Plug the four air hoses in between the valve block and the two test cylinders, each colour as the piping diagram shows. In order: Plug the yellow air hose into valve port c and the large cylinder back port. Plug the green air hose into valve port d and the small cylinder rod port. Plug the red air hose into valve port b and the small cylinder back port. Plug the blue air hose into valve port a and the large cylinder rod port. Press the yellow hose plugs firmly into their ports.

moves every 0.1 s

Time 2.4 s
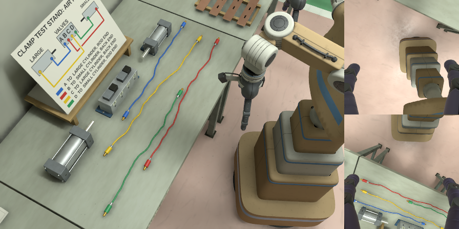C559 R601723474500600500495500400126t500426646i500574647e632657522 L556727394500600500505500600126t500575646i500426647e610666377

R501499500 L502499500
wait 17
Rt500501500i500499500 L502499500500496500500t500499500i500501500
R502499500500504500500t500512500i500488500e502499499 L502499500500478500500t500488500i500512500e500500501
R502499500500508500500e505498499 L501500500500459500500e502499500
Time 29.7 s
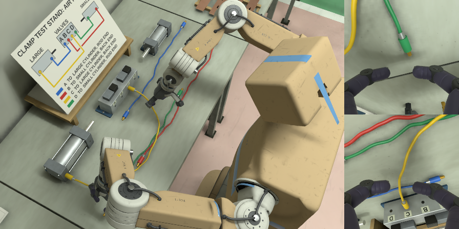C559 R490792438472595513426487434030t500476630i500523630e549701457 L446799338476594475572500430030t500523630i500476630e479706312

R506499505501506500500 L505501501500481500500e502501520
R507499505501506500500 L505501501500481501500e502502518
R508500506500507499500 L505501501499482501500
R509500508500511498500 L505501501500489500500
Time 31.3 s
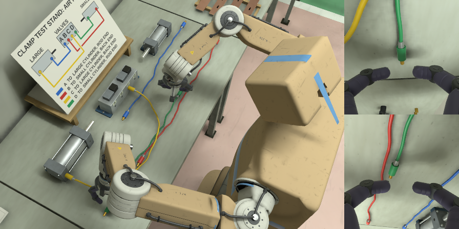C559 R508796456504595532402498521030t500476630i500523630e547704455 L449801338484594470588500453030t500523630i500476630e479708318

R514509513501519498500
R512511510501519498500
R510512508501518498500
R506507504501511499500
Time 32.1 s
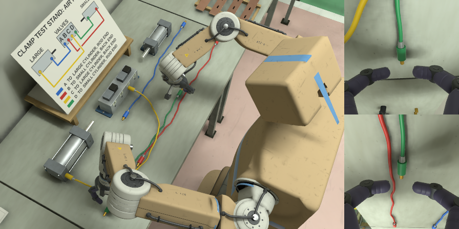C559 R513801460516594530412500547030t500476630i500523630e546709454 L449802338484594470588500453030t500523630i500476630e479708318

hold
hold
hold
R502509499t500502499i500497499 L503511501500499500500
R501519498t500509496i500487494 L503523502
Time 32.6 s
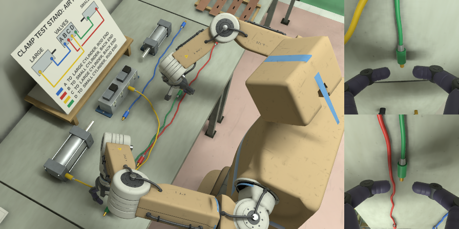C559 R513804460516594530412500547027t500477629i500521630e545710454 L450805339484594470588500453030t500523630i500476630e479709319

R501522499t500504499i500494498 L502525502500499500500
R502517500t500510496i500485493 L501517501
R502510500t500497503i500505504 L502509500
hold
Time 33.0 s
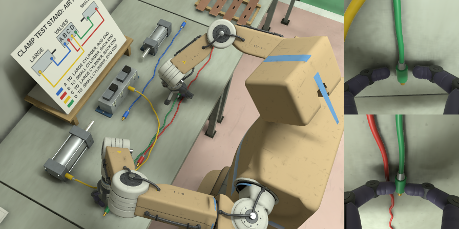C559 R512811460516594530412500547014t500483628i500513627e544716453 L450812339484594469589500454030t500523630i500476630e478715321

Ri500510506
R502499500i500505502 Li500501501
Ri500502500
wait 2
R503499500
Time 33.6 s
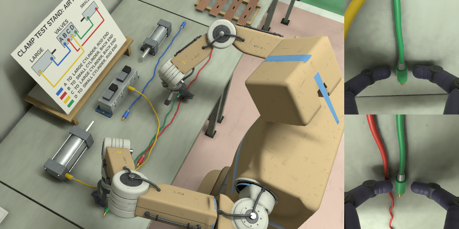C559 R512811460516594530412500547024t500480630i500520630e544716453 L450812339484594470589500454029t500523630i500477630e478715321

hold
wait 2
Rt500505500i500495500 Lt500496500i500505500
hold
Rt500505500 Lt500496500i500505500
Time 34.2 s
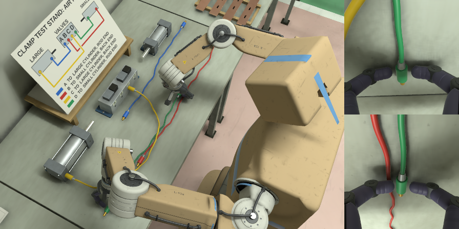C559 R513811460516594530412500547018t500483630i500517630e544716454 L450812339484594470589500454023t500521630i500481630e478715321

Rt500503500i500495500 Lt500497500i500505500
Rt500502500i500495500 Li500505500
Rt500502500i500495500 Lt500497500i500505500
Rt500502499i500495498 Lt500497500i500505500
